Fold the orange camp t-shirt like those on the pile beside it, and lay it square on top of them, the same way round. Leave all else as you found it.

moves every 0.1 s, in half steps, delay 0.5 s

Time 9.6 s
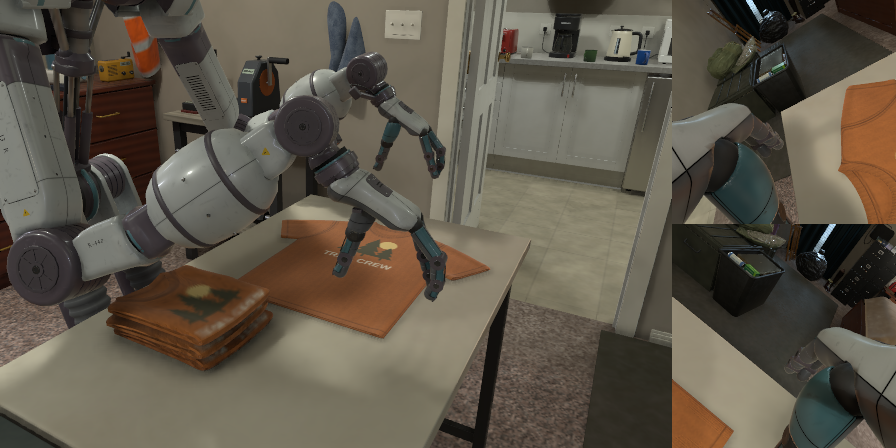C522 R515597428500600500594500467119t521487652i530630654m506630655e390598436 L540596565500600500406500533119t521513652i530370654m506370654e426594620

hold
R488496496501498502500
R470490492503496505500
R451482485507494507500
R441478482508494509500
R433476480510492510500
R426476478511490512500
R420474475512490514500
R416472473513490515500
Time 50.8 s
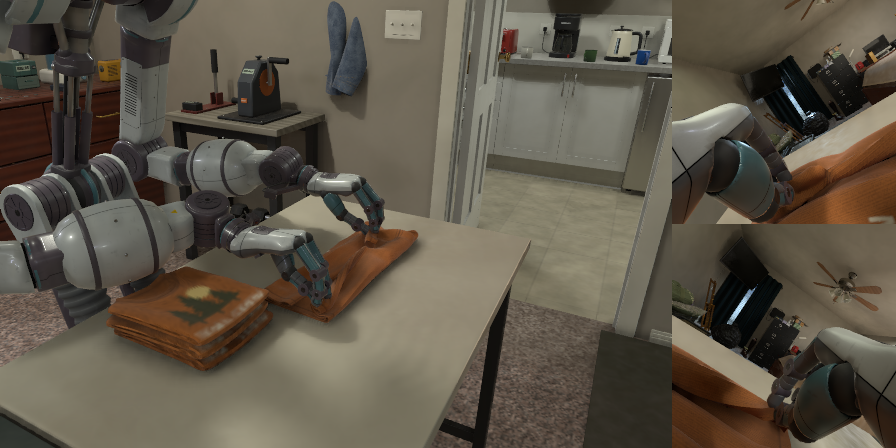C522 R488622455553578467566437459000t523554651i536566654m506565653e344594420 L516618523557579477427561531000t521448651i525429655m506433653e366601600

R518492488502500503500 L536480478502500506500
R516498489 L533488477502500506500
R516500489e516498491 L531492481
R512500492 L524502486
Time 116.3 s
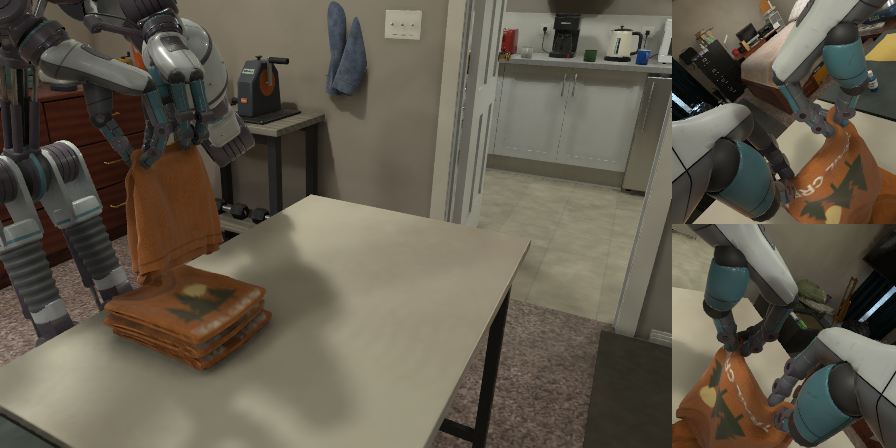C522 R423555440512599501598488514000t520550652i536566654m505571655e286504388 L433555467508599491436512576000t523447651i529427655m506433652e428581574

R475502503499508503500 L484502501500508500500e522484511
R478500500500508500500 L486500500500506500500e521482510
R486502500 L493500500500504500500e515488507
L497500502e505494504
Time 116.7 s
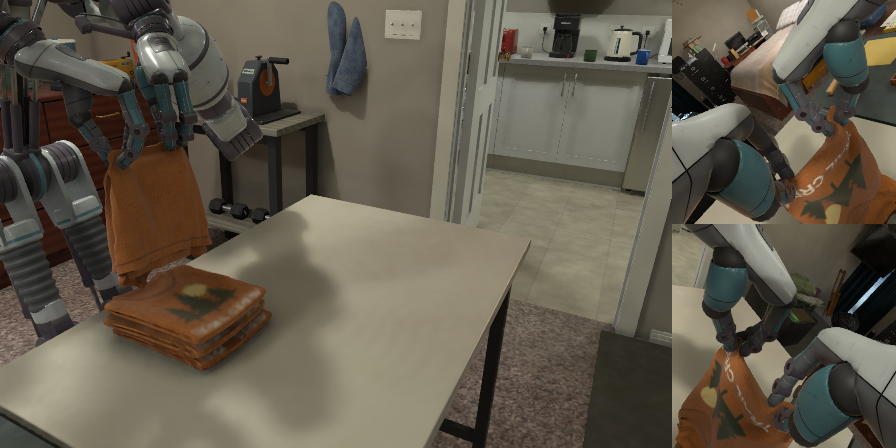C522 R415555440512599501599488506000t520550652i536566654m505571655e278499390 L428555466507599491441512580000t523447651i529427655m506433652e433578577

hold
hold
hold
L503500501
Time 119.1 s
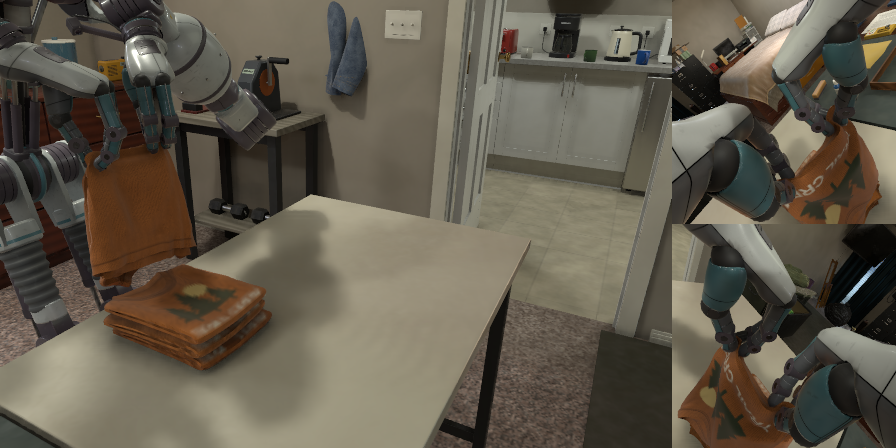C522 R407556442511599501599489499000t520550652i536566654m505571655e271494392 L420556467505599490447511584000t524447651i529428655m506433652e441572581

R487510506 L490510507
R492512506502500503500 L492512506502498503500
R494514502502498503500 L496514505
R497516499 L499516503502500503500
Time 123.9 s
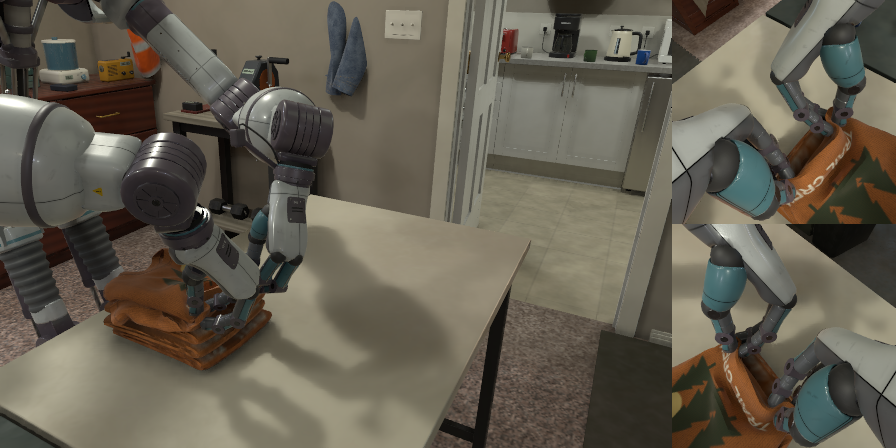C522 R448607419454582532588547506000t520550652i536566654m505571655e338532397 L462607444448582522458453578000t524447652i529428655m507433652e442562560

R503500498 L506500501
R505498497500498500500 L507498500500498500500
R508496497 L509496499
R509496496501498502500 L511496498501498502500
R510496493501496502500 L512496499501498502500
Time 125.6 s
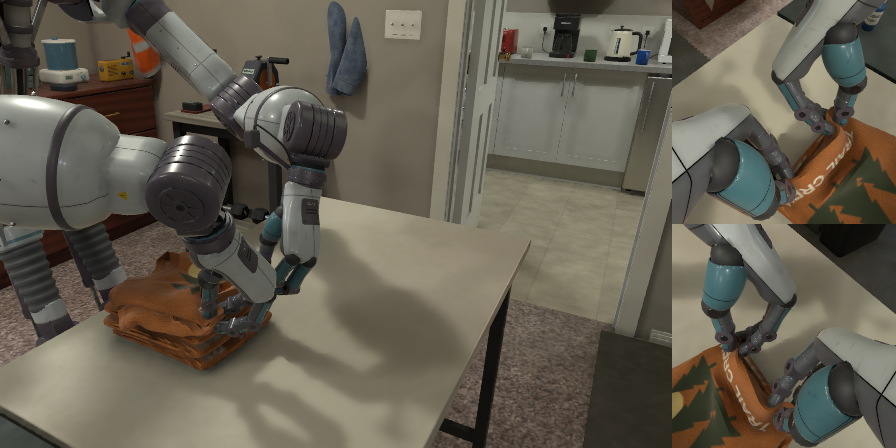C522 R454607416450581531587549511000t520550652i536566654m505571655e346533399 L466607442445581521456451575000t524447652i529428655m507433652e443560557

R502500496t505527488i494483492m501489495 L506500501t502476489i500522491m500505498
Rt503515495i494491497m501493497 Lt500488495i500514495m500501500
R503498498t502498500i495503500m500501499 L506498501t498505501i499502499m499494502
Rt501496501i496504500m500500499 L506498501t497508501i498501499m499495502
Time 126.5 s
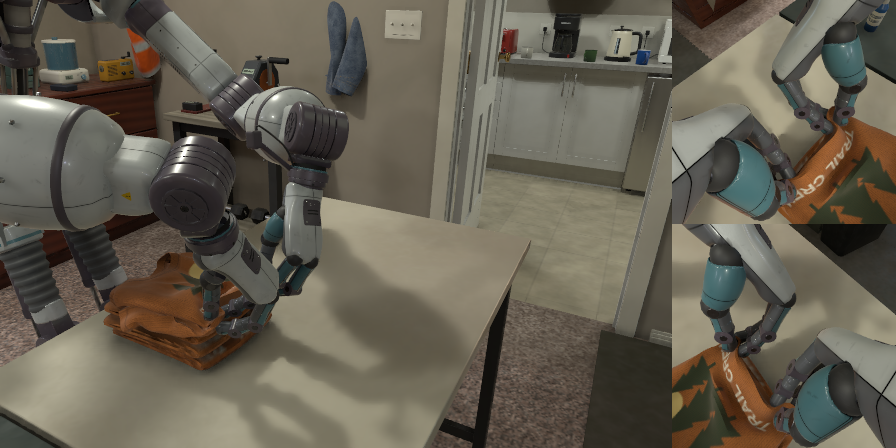C522 R454607416450581530586549511000t520549652i533567655m506571655e347533400 L467607442445581520455451575000t524448652i531428655m506433652e443560557

R510484490501500497500t499499500m500503500 L515484497t500501500i500498500m500498500
R514480488t499496500i500505500m500505500 L519482496499500498500t500504500i500495500m500495500
R513482487499500498500t500499500i500502500m500501500 L518480495t500501500i500499500m500499500
R513482487t500496500i500504500m500504500 L517482496499500498500t500504500i500496500m500496500
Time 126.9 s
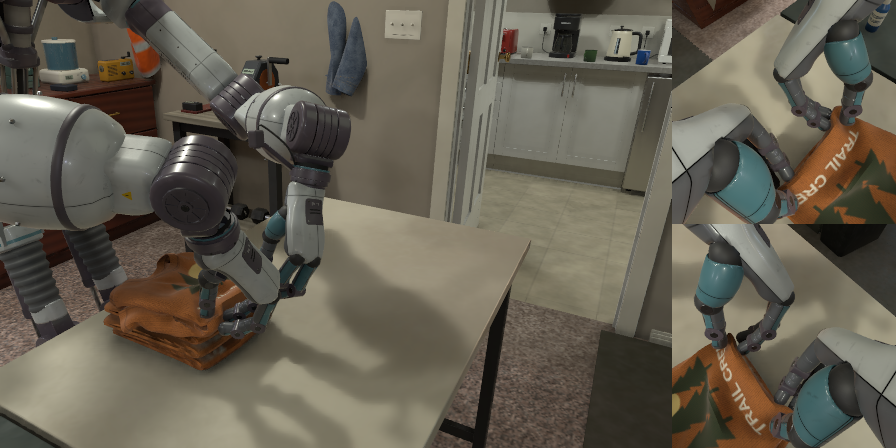C522 R455607415450581530586549511012t522541653i529575654m506574654e348533400 L468607442445581520455451575014t521460653i530426654m506425655e443559556

R513480487499500498500t500499500i500501500m500502500 L517478496501500497500t500501500i500499500m500499500
R511472488497500495500t500495500i500504500m500505500 L516474501499500496500t501504500i500495500m500496500
R505468489495502493500t500498500i500501500m500501500 L514466503497502492500t501501500i500499500m500499500
R499462488497502492500t500495500i500504500m500504500 L512464506495502493500t500504500i500496500m500496500
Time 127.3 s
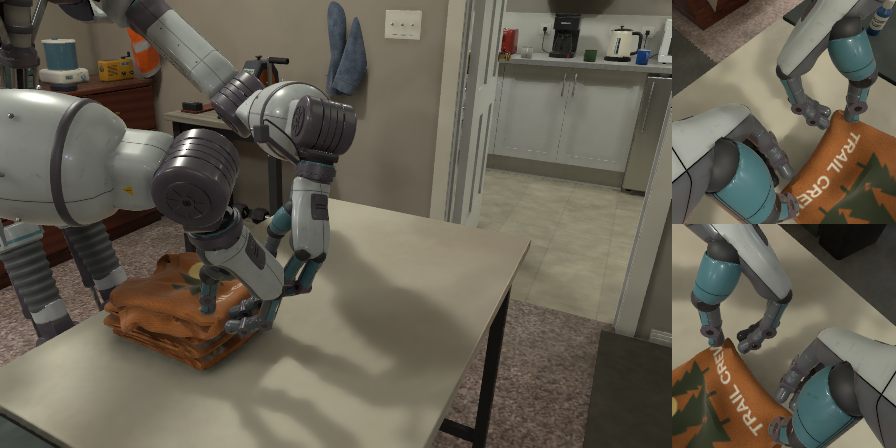C522 R456605414451582530587548511019t522538653i530577654m506578654e349532400 L470605442446581520455451575019t521462653i530423654m506422654e444557555

R498462487497502492500t500499500i500501500m500501500 L511460505495502493500t500501500i500499500m500499500
R501460487497502492500t500496500i500505500m500504500e484478487 L512462506498502494500t500505500i500496500m500496500e516486513
R498464489497502495500t500499500i500501500m500501500 L509462506497502492500t500501500i500499500m500499500e516484513
R484462494497502495500t500496500i500504500m500504500 L497462514497502495500t500504500i500496500m500496500
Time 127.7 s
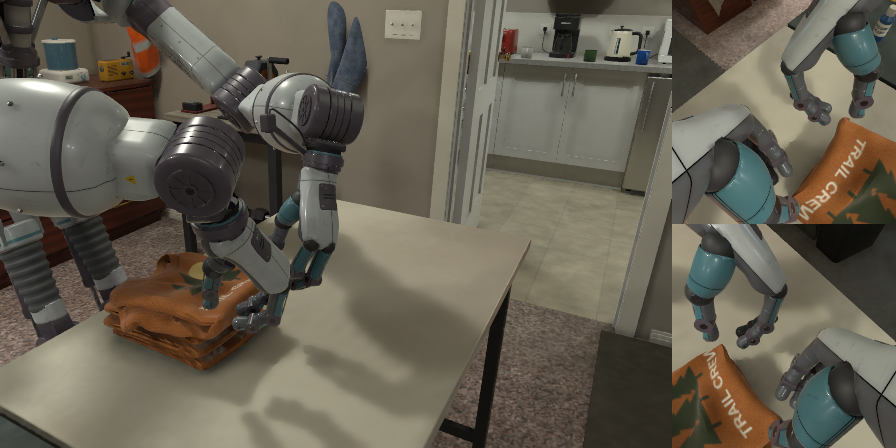C522 R459600411452583530588547510026t521535653i530581654m506582654e350530400 L474600441447583520454453575026t521465653i530419654m506419654e446555554

R469462504497502495500t500499500i500501500m500501500 L483462524497502495500t500501500i500499500m500499500
R460462508499502496500t500495500i500504500m500504500 L473464528498502497500t500504500i500496500m500496500
R458460509499502496500t500498500i500501500m500501500 L472460529498502497500t500501500i500499500m500499500
R458462507499502496500t501495500i500504500m500504500 L473462528498502497500t500504500i500496500m500496500
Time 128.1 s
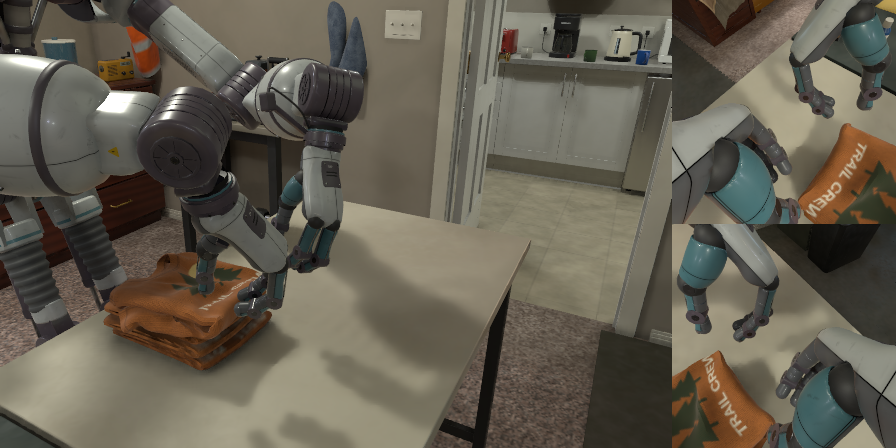C522 R459593408457586528590542508033t521531653i530585655m505585654e347527397 L476592442452586518453457577032t521468653i530416654m506416654e448553557

R458464507498502497500t501499500i500501500m500501500 L475464527498504497500t500501500i500499500m500499500
R458462507498502497500t500496500i500504500m500504500 L476464529t500505500i500496500m500496500
R461462507t500495500i500505500m500506500 L478464525501502497500t500507500i500494500m500494500e518488529
R475478505501502497500t500495500i500505500 L485478517e518486522
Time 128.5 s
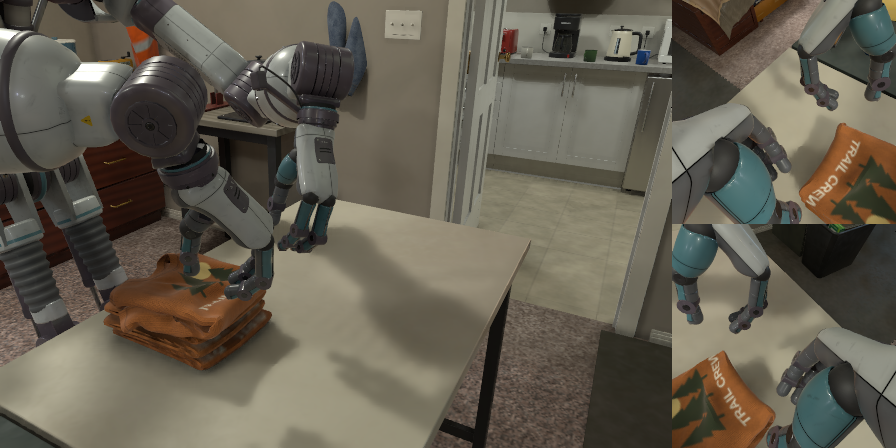C522 R455585408461588527592539506039t521528653i530588655m505588654e339523394 L474585446456588517452461579038t521471653i530413655m506413655e450553563

R489492502 L495490506500502500500
R500502500
R503502498501500502500
hold
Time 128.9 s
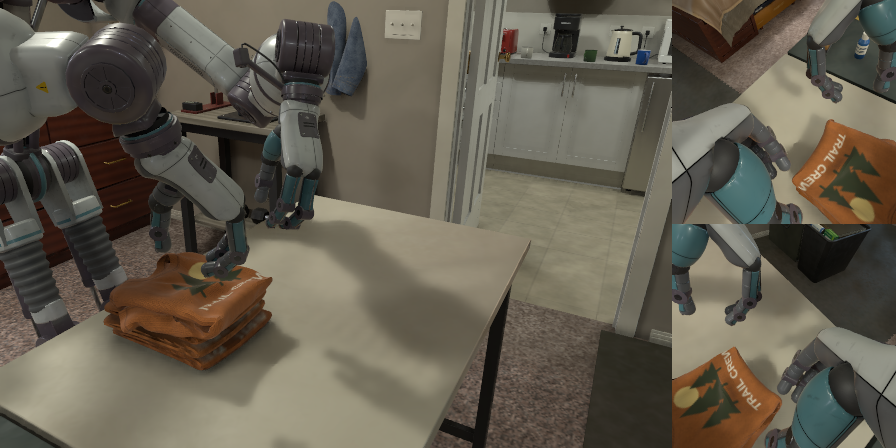C522 R447578410464590525593536504046t521525653i530591655m505591654e328520391 L469577451458590516453464580044t521474653i530410655m506409655e451555569

hold
hold
R498498501 L499498503
hold
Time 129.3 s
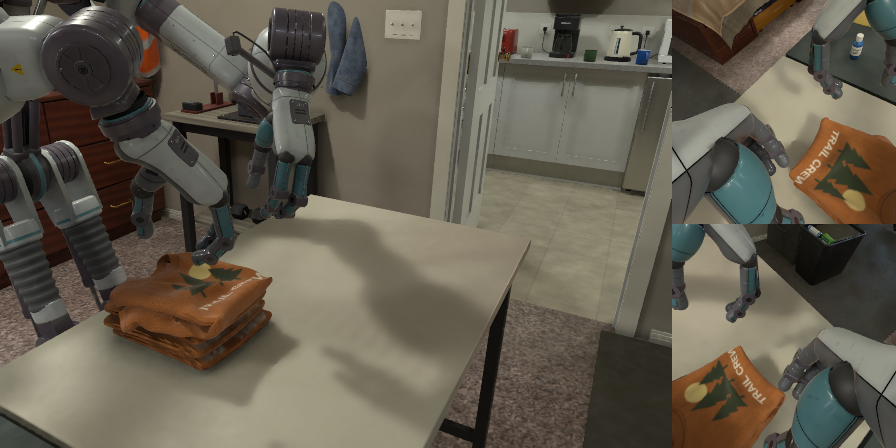C522 R443575411465590526594535503055t521520653i530596655m505597654e324518390 L467575454459590516453465581055t521480653i530404655m506404655e454553572

hold
hold
hold
R491500497498494497500m500499500
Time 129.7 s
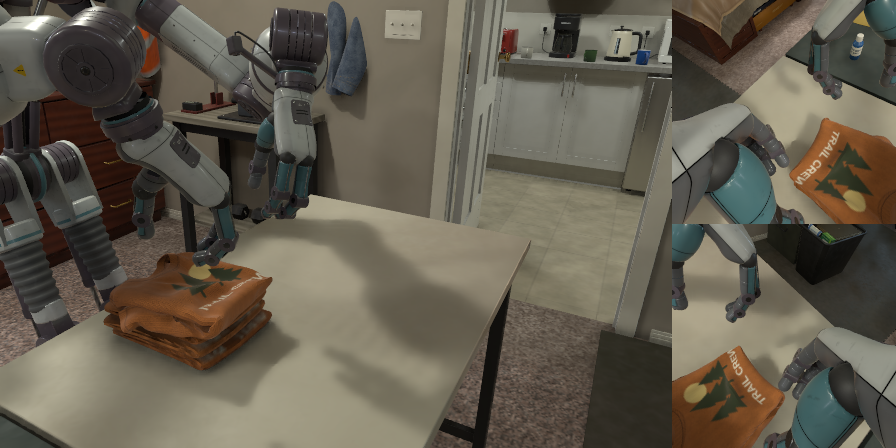C522 R443575410465590526593536503055t521520653i530596655m505597654e324518390 L467575453459590516453464581056t521480653i530404655m506404655e454553572

R481502494496488491500t500501500i500499500m500498500
R473504492495484486500
R470504492497482485500t500502500i500498500
R469504490498480482500t500503500
R466508489496480481500t500507500i500496500m500498500
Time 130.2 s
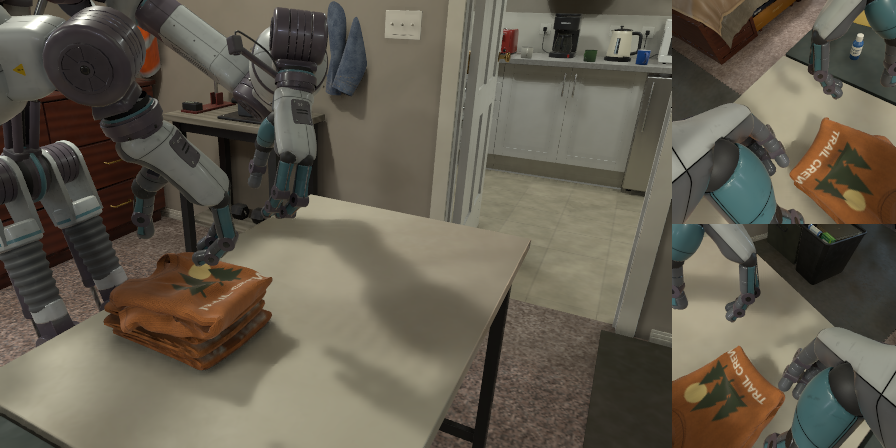C522 R443575410465590526593536503055t521520653i530596655m505597654e324518390 L467574454459590516453464581056t521480653i530404655m506404655e454553572

R464512491498478480500t500501500i500499500m501500500
R463514492498476480500t500505500i500496500m500497500
R462516490500474478500t500499500i500499500m500498500
R459520489501474477500i500499500m500499500
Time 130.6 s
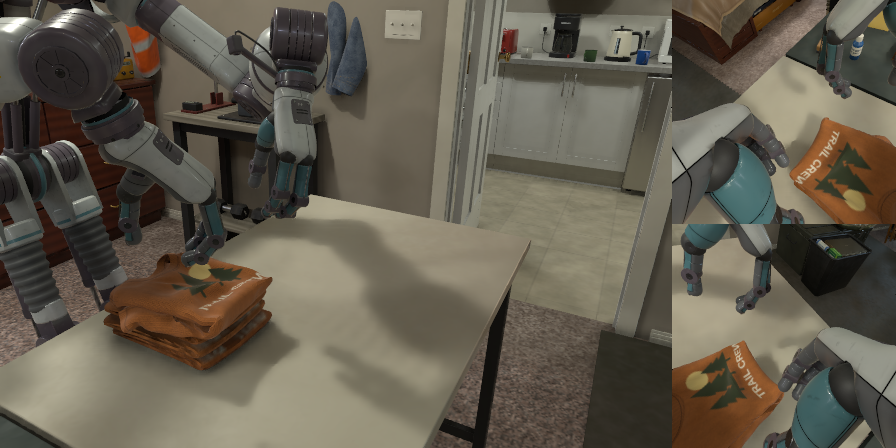C522 R439575409470593520595528511053t521521653i530595655m505595654e317518389 L467574454459590516453464581056t521480653i530404655m506404655e454553572

R460524488503474476500t500499500m500499500e443488502
R462526490503474476500i500499500m500498500
R462530490504472478500t500502500i500498500m500499500
R463532492507472478500t500507499i500495499m500498499
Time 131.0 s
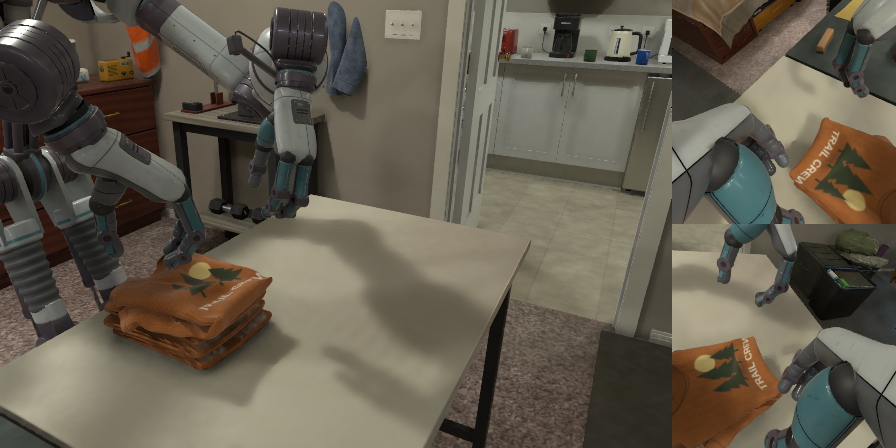C522 R433577407481597514595515526047t521525653i530592655m506594654e306517388 L467574454459590516453464581056t521480653i530404655m506404655e454553572

R465536492507474478500t500501500i500499500m501500500
R468536493507476478500t500504500i500497500m500498500 L502500499
R469538494508476480500t500498501i500501501m500500501
R472538495509478482500t500501500i500499500
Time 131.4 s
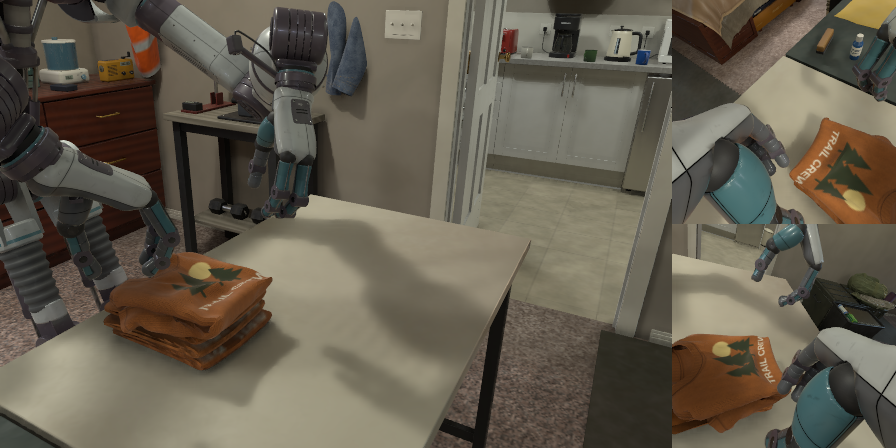C522 R425582405495599512590500543046t521525653i530591655m506591654e295515389 L467574454459590516453464581056t521480653i530404655m506404655e454553572

R476540497508478483500t500499500i500501500m500499500
R480542499507480485500m500498500
R481542501506482488500
R484540501508484490500
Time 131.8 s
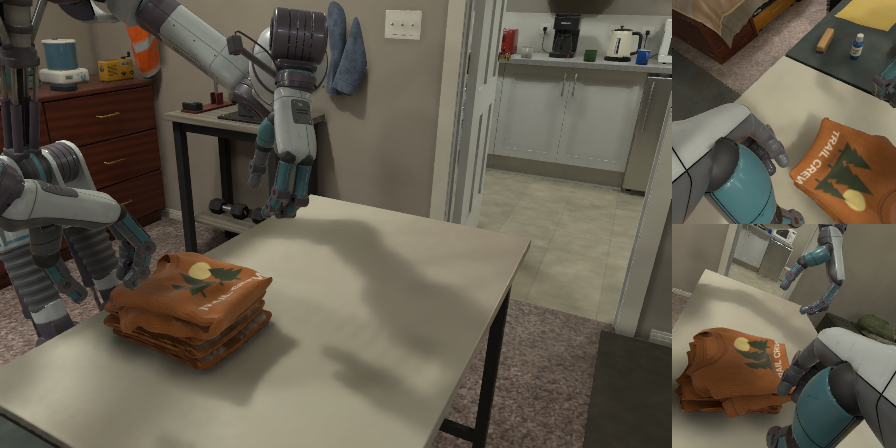C522 R419588403507598516580485558040t521529653i530588654m506590654e288516390 L467574454459590516453464581056t521480653i530404655m506404655e454553572

R487538502508486490500i500499500e509522506
R488538501506488491500i500499500
R493534500504490492500t500501500m500499500
R493536505504492495500
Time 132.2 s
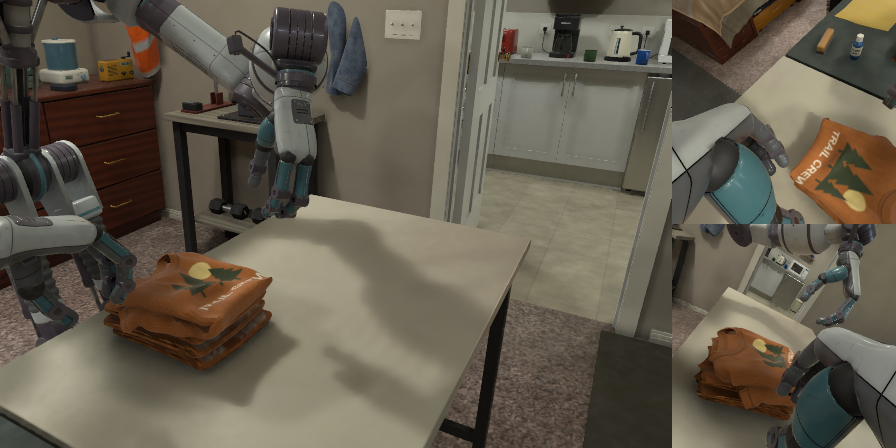C522 R415595403516596522569473568039t521529653i530588655m506589655e286520392 L467574454459590516453464581056t521480653i530404655m506404655e454553572

R496532505503494498500
R497528502502496499500
R499524503502496499500
R499522503
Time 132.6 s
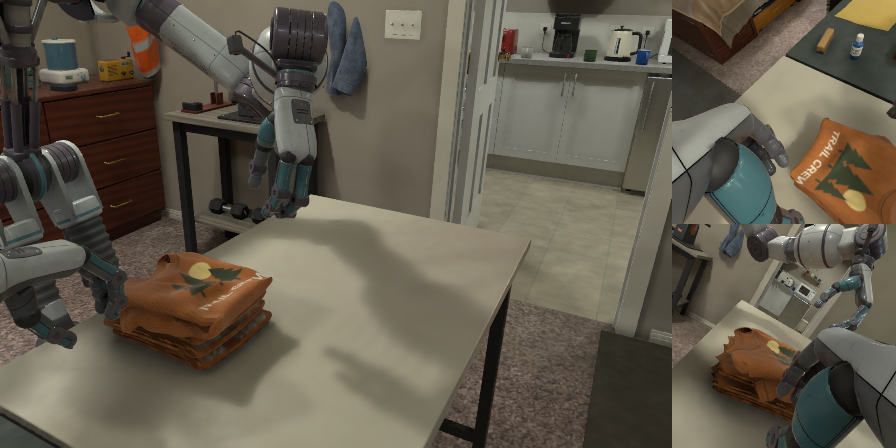C522 R412603403521593529558464573039t521528653i530587655m506588655e287525393 L467574454459590516453464581056t521480653i530404655m506404655e454553572

R502518503
R502516503500500500500
R502510503
hold
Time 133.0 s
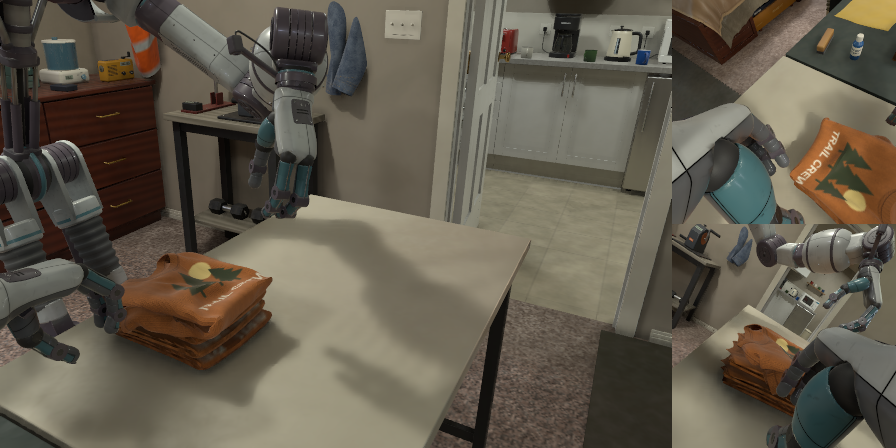C522 R411610404523592533553460575037t521529653i530587655m506587655e289530394 L467574454459590516453464581056t521480653i530404655m506404655e454553572

R500500500
hold
hold
hold
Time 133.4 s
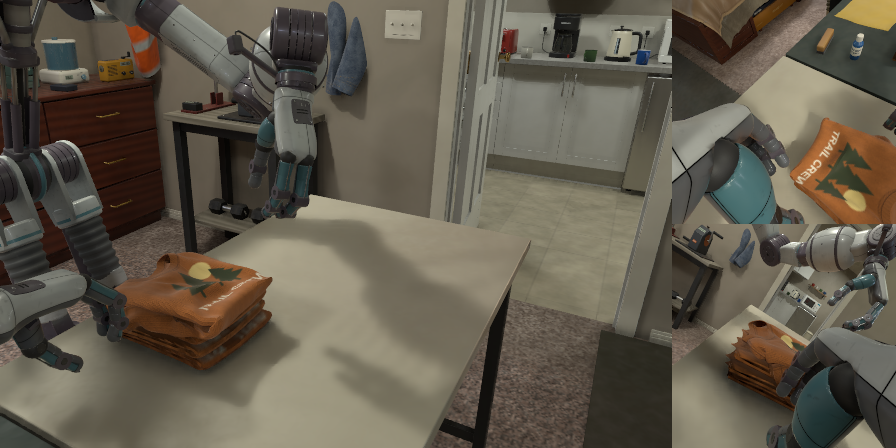C522 R411614405522591534552460575037t521529653i530587655m506587655e291533395 L467574454459590516453464581056t521480653i530404655m506404655e454553572

hold
R502500499
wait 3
R501504502
R501508504
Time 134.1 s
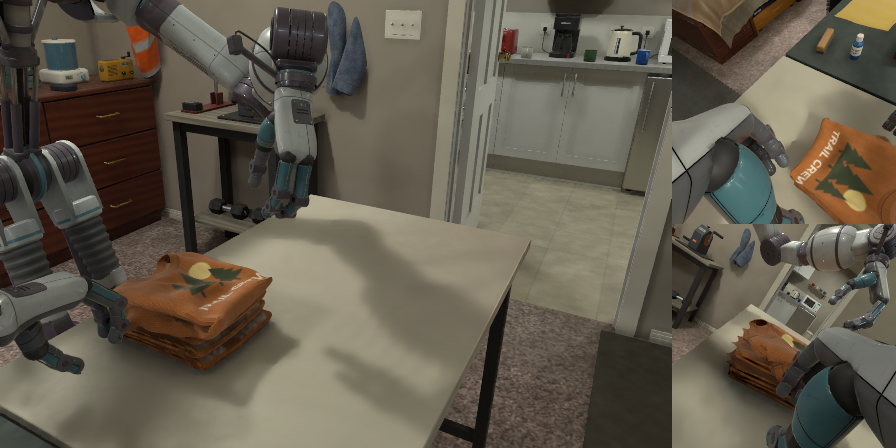C522 R411614405523591534552460575037t521529653i530587655m506587655e291533395 L467574454459590516453464581056t521480653i530404655m506404655e454553572

R502512506
R503512508
R504512509
R502512511
R505510514
R507508517
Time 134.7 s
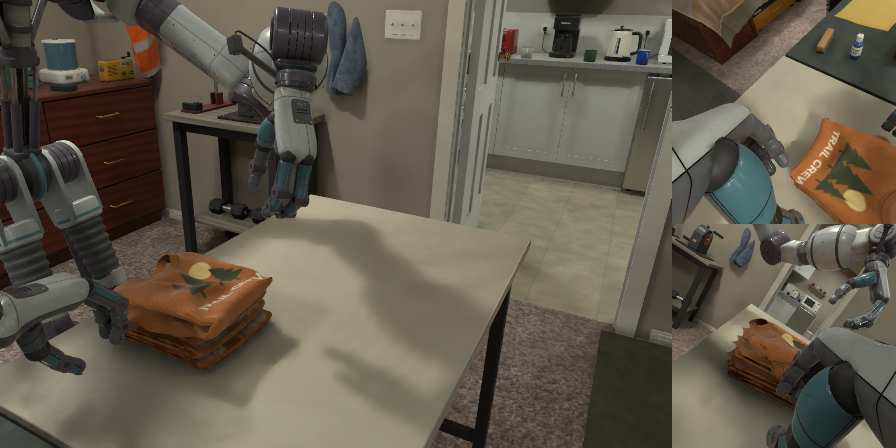C522 R411615405522591534552460575037t521529653i530587655m506587655e291534396 L467574454459590516453464581056t521480653i530404655m506404655e454553572

R508504519
R508500519e503498498
R509496520e502496496
R510492522e501496497
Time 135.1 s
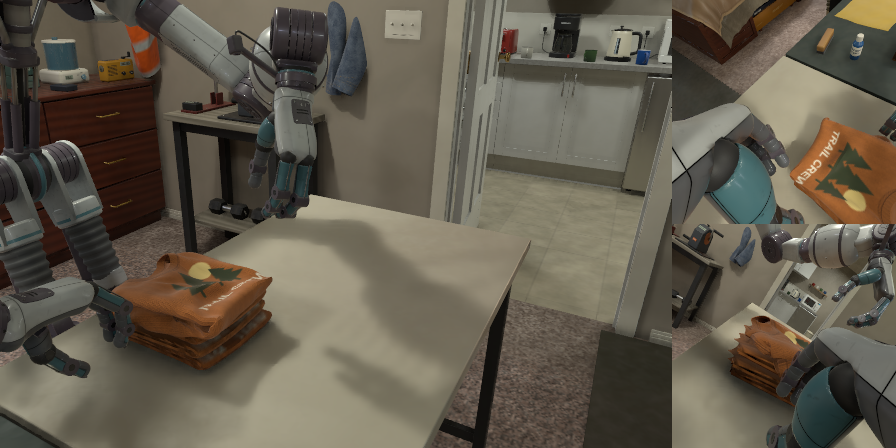C522 R412617407522592534552460575037t521529653i530587655m506587655e292535396 L467574454459590516453464581056t521480653i530404655m506404655e454553572

R509490520e499498498
R507486517e499496498
R506488515e499496498
R506488515
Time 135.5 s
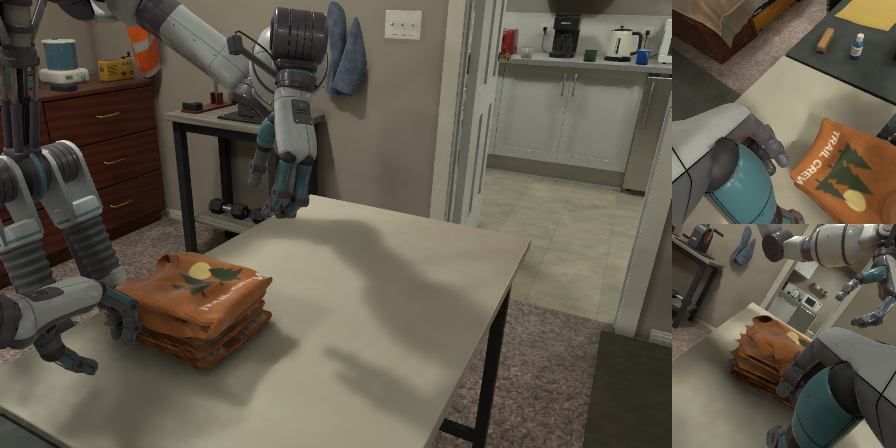C522 R413618410522591534552460575037t521529653i530587655m506587655e292536396 L467574454459590516453464581056t521480653i530404655m506404655e454553572

R506490513
R505492511
R505492511
R503492512
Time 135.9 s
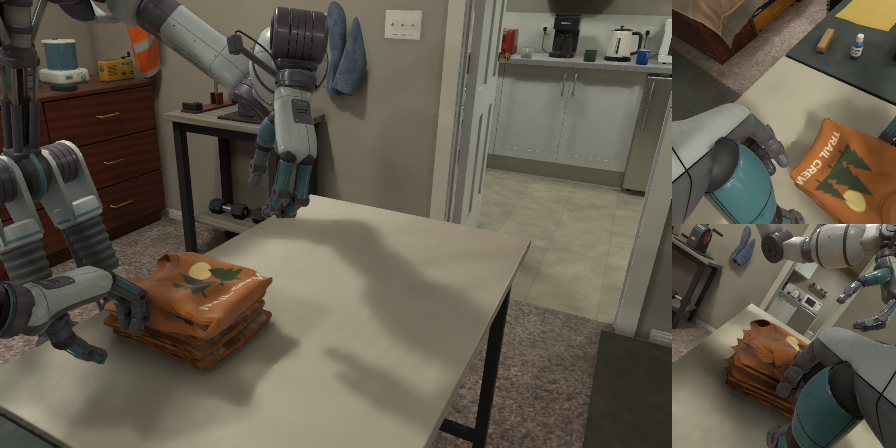C522 R415617414523592533552460575037t521529653i530587655m506587655e292535396 L467574454459590516453464581056t521480653i530404655m506404655e454553572

R503494512
R502496511
R504498509i500501500
hold
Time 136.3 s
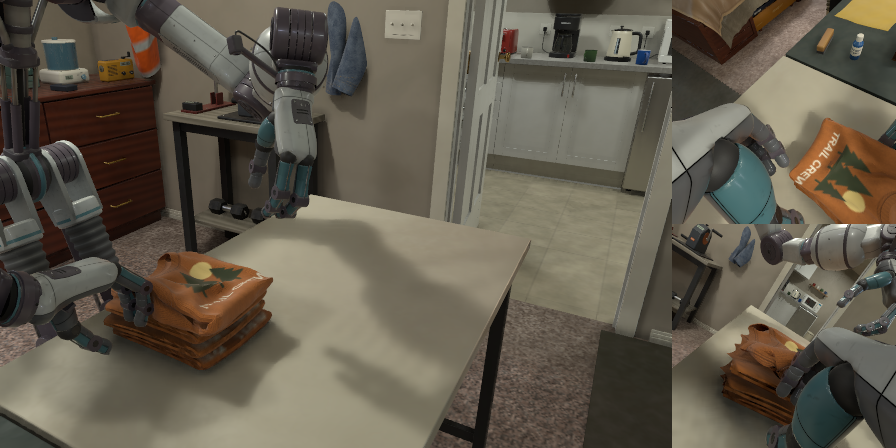C522 R416615417522592533552460575037t521529653i530586654m506587655e292535396 L467574454459590516453464581056t521480653i530404655m506404655e454553572

R498498497
R493500486
R489500481
R489500481
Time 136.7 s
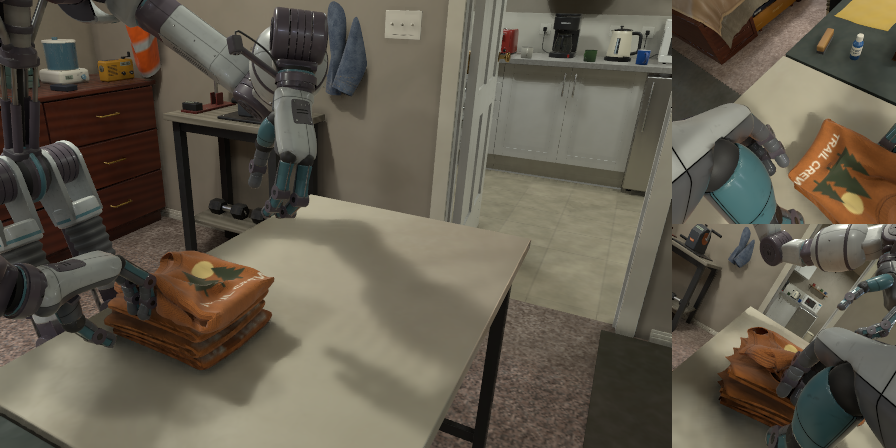C522 R417613419522592533552460575037t521529653i530586654m506587655e292534396 L467574454459590516453464581056t521480653i530404655m506404655e454553572

R489500481
R489500481
R488502482
R488500479
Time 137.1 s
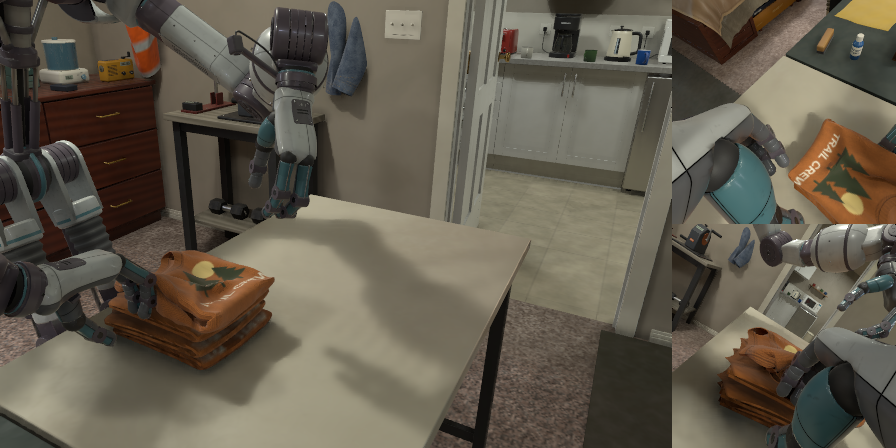C522 R416613419523592533552460575037t521529653i530587654m506587655e292534396 L467574454459590516453464581056t521480653i530404655m506404655e454553572

R489494474
R491486470e497484495
R490480468
R490480468
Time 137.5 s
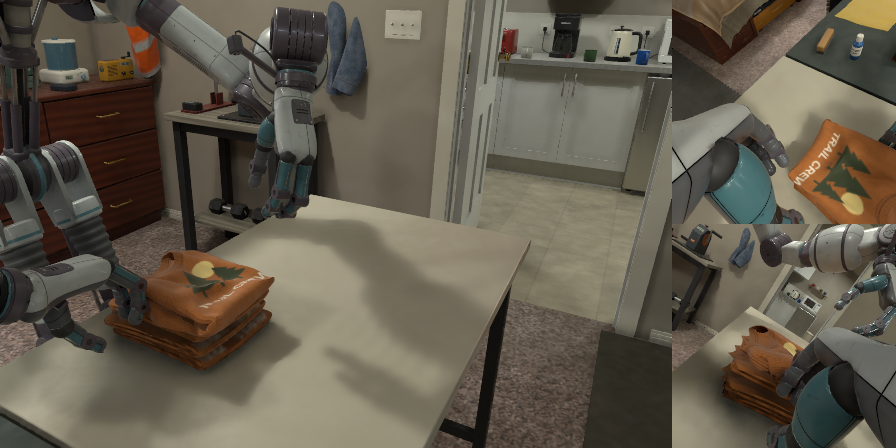C522 R414613415523591534552460575037t521529653i530587654m506587655e291533395 L467574454459590516453464581056t521480653i530404655m506404655e454553572

R490484468500500500500
R491484470
R494488480
hold
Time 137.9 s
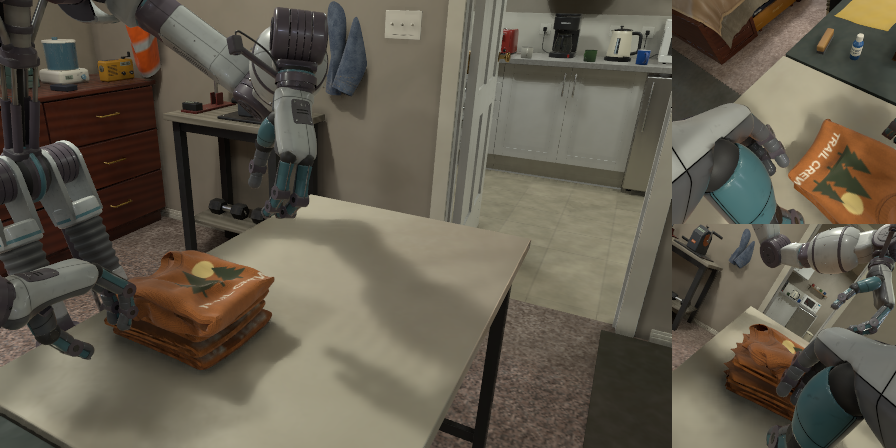C522 R412612410523591534552460575037t521529653i530587654m506587655e290532395 L467574454459590516453464581056t521480653i530404655m506404655e454553572

R500500500
hold
hold
R502492499498502501500
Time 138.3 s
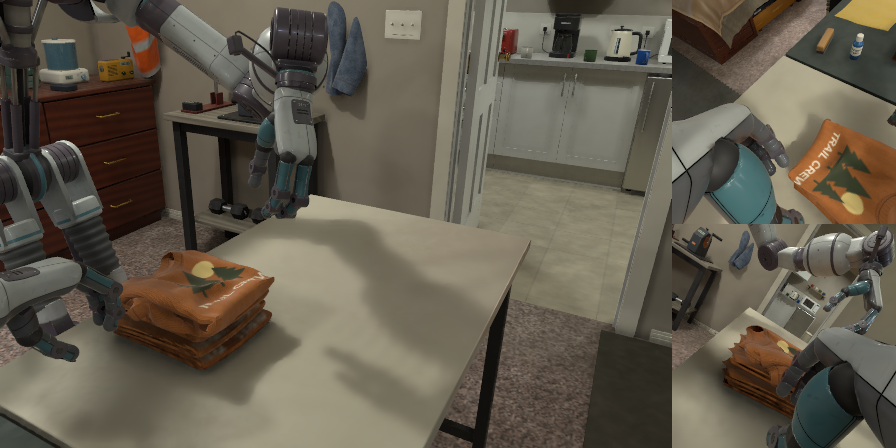C522 R410608404523591534552459575037t521529653i530587654m506587655e289530394 L467574454459590516453464581056t521480653i530404655m506404655e454553572

R501482497495506503500t500499500m500501500
R501472494493508507500
R501468494491510508500i500501500
R504464495491512511500t500499500m500501500
R504462495489514512500t500498500i500502500m500501500
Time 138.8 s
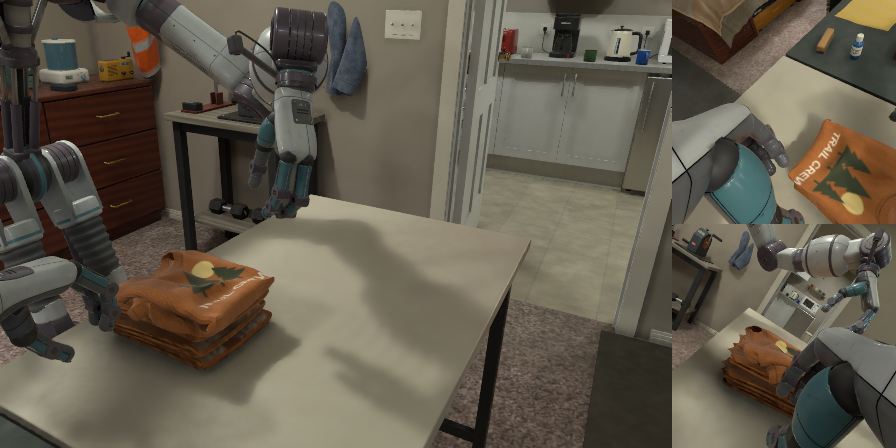C522 R410607403523591534552459575037t521529653i530587654m506587655e289529394 L467574454459590516453464581056t521480653i530404655m506404655e454553572

R507456495489514512500m500501500
R508456497490516514500m500501500
R509456499490518517500t500499500i500501500m500502500
R512456499489518520500t500499500i500501500
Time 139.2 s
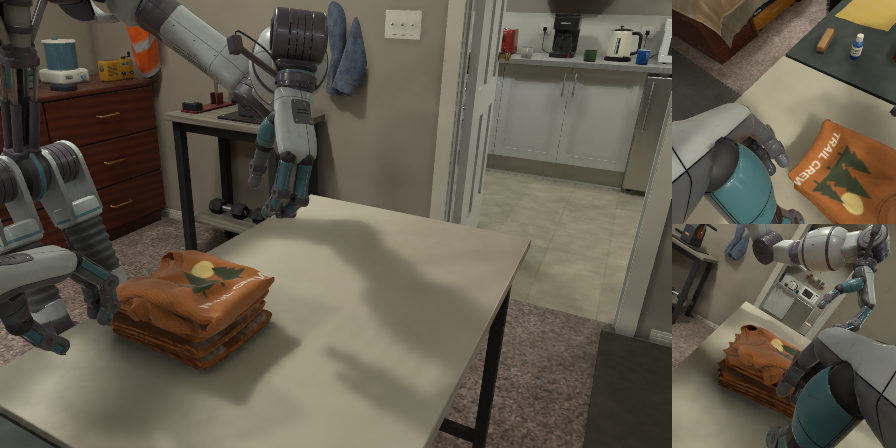C522 R410603401521594529557465574039t521528653i530587654m506588655e287525393 L467574454459590516453464581056t521480653i530404655m506404655e454553572

R514456500488520521500t500498500i500502500m500502500e506468491
R517458500488520521500
R520458501489520522500t500497500i500503500m500502500
R522460504491522523500t500499500i500501500m500501500
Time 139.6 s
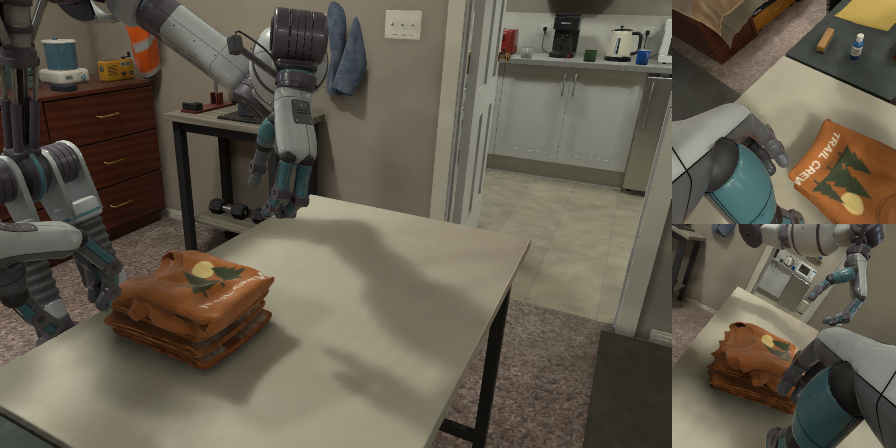C522 R411595400514597520567476570042t521527653i530589654m506589655e284518391 L467574454459590516453464581056t521480653i530404655m506404655e454553572

R523462506491522526500t500497500i500503500m500503500
R523466506491522526500t500499500i500501500m500501500
R525466505491522526500t500496500i500503500m500503500
R528468505493522525500t500499500i500501500m500501500
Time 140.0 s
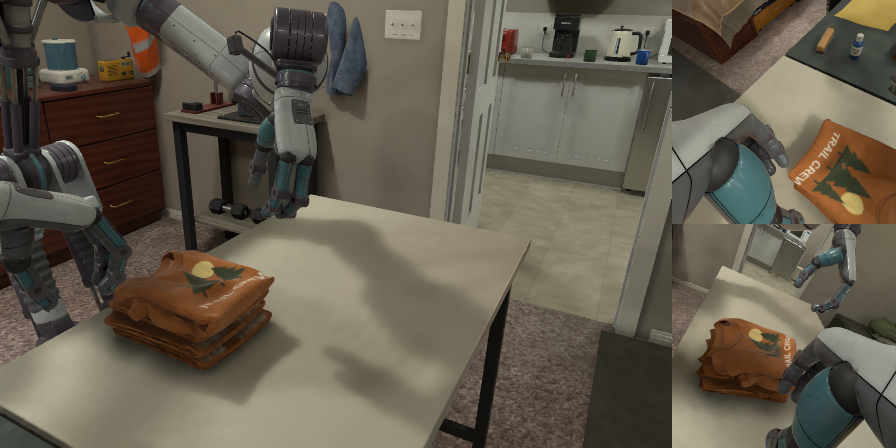C522 R413588400504599512578490562045t521526653i530591655m506591655e285512390 L467574454459590516453464581056t521480653i530404655m506404655e454553572

R526472506491522523500t500496500i500503500m500504500
R525476507493520522500t500499500i500501500m500501500
R523478509495518521500t501496500i500503500m500503500
R523480506495516521500t501499500i500501500m500501500
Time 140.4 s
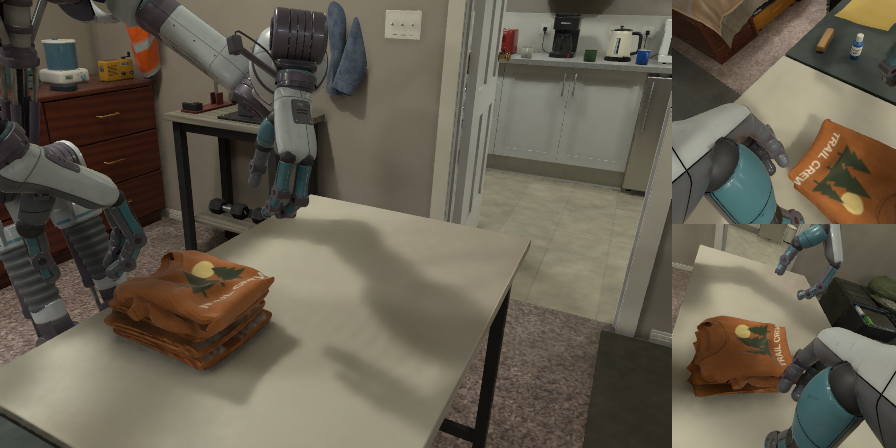C522 R417579400486599505587509549050t521523653i530594655m506594655e292512389 L467574454459590516453464581056t521480653i530404655m506404655e454553572

R521484505495514518500t500497500i500503500m500503500
R518488505497512514500t500498500
R509494503498508508500
hold
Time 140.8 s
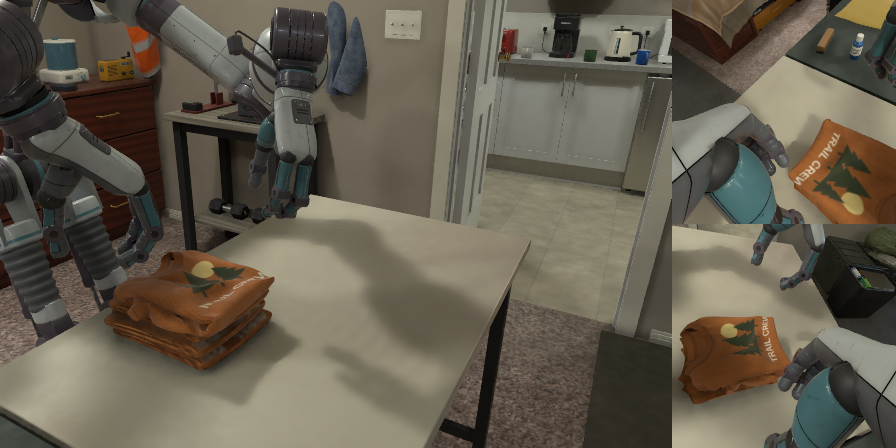C522 R421573401471596504590526534056t521520653i530596655m506596655e302513388 L467574454459590516453464581056t521480653i530404655m506404655e454553572

hold
hold
R497496495499500498500t500497500i500503500m500503500 L503496512499498496500t501502500i500498500m500498500
R493494490499502498500t500499500i500501500m500501500 L507494524500498493500t501501500i500499500m500499500
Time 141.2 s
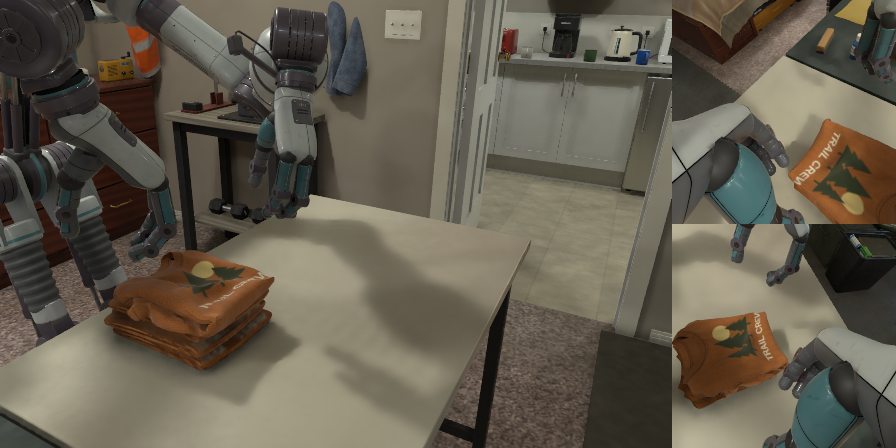C522 R425570402460592505589538524061t521518653i530598655m506599655e311514388 L467574454459590516453464581056t521480653i530404655m506404655e454553572

R490490485501504497500t500496500i500504500m500504500 L512490535498496489500t500504500i500496500m500496500
R490488485499504496500t500499500i500501500m500501500 L511486541498496489500t500501500i500499500m500499500
R486488480499504496500t500495500i500504500m500504500 L515486546498496487500t500504500i500496500m500496500
R485486479498506497500t500499500i500501500m500501500 L516484547500496486500t500501500i500499500m500499500
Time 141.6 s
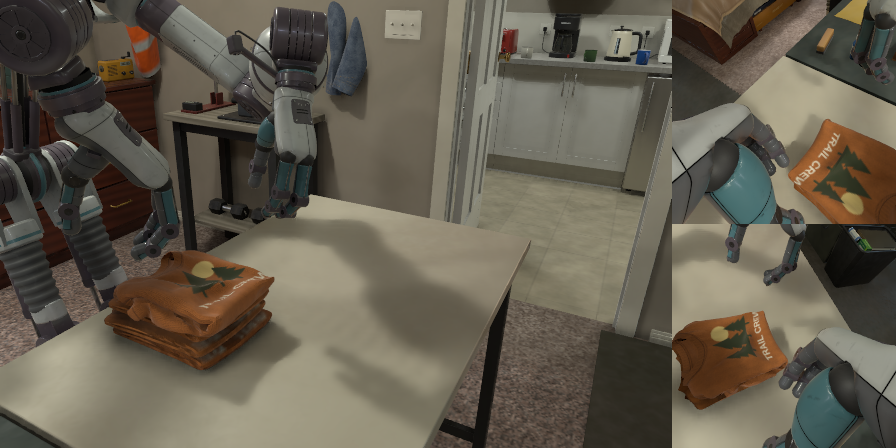C522 R425570403459591505589539522062t521517653i530599655m506599655e312514388 L467574454459590516453464581056t521480653i530404655m506404655e454553572

R486486476499506496500t500496500i500504500m500504500 L517484549499496484500t500505500i500496500m500496500
R489484476499506496500t500499500i500501500m500501500 L518482551499494484500t500501500i500499500m500499500
R487484475499506496500t500496500i500504500m500504500e476480497 L517484554497494485500t500504500i500496500m500496500
R489484476498506497500t500499500i500501500m500501500 L519484555497496485500t500501500i500499500m500499500
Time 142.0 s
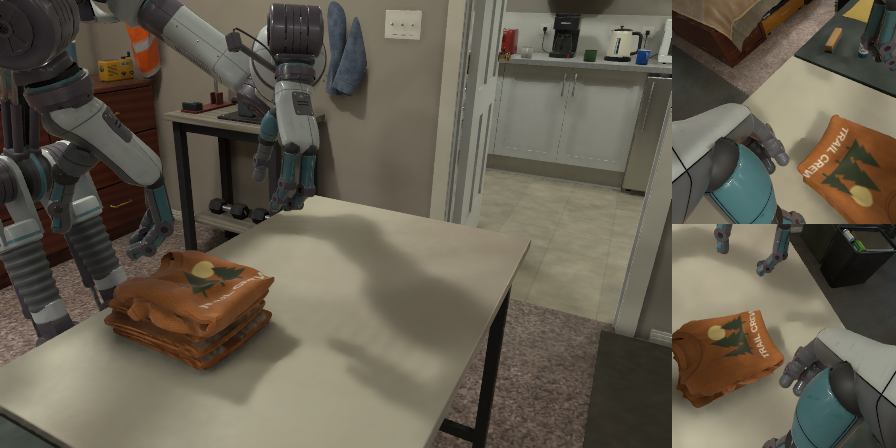C522 R424568400461592506590538520068t521514653i530602655m506603655e309513387 L470573460465593514449469580061t521483653i530401655m505401655e455554579

R487484477497506495500t500496500i500504500m500504500 L517486554500496486500t500504500i500496500m500496500
R488484479498506494500t500498500i500501500m500501500 L518484551500496486500t500501500i500499500m500499500
R486486480t500495500i500504500m500504500 L517486546498496487500t500504500i500496500m500496500
R488488482501504497500t500498500i499501500m500501500 L515488543498496487500t500501500i500499500m500499500e502490549
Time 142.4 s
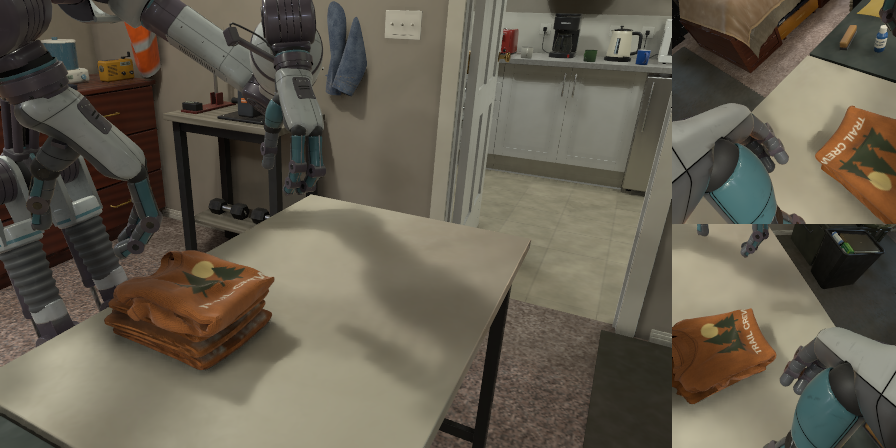C522 R421565396464593507592535517074t521511653i530605655m506605655e305511387 L473569469475596511443476579067t521486653i530398655m505398655e457554589

R490490482499504498500t500496500i499504500m500504500 L512490535499496488500t500505500i500496500m500496500
R493492486498504497500t500494500i500507500m500507500 L510492529499496491500t500507500i500493500m500494500
R496498491t500490500i500510500m500510500 L505498518t500510500i500490500m500490500
Rt500489500i500511500m500511500 Lt500511500i500489500m500489500
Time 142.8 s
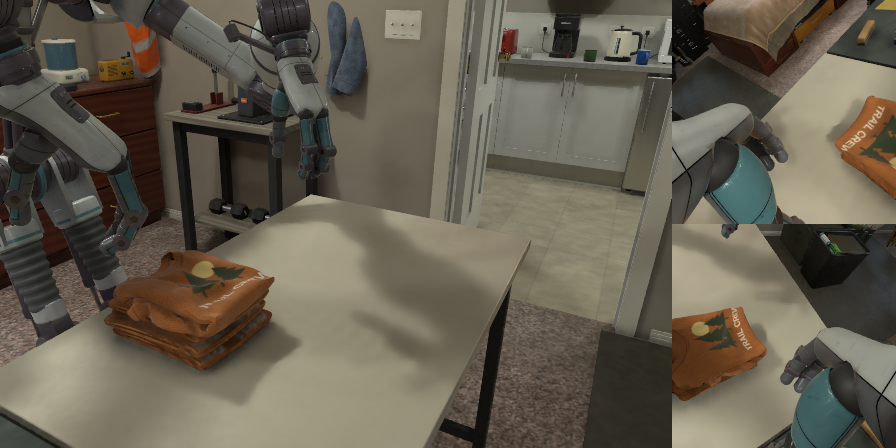C522 R419562391467594507594532512080t521508653i530608655m506608655e300507387 L477566480485598509438483577073t521488653i530395655m505395655e458554600

Rt500489500m500511500 Lt500511500i500489500m501489500
Rt501490498i500508499m500510499 Lt500511500i500493501m501489500
Ri500506499m500507500 Lt501510499i500494500m500489500
Ri500505499 L500500500i500494499
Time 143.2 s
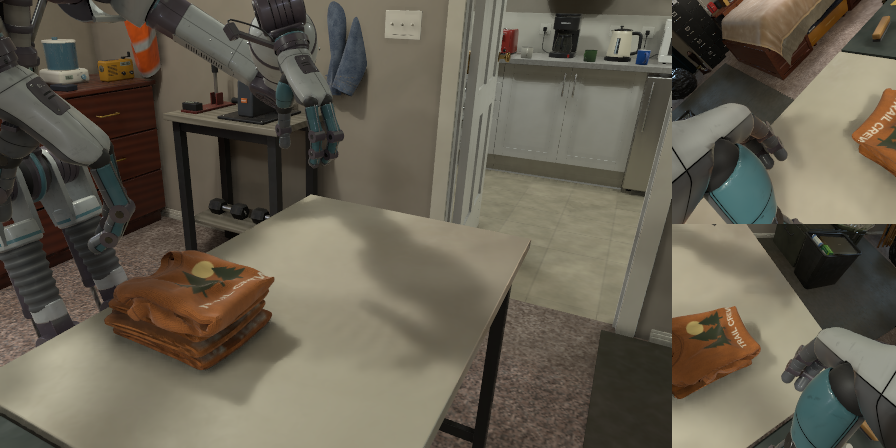C522 R417560388469595507595530510089t521504653i530613655m506613655e297506387 L480564487493599507435490575081t521493653i530391655m505391655e458552608

hold
Lt500501500
hold
hold
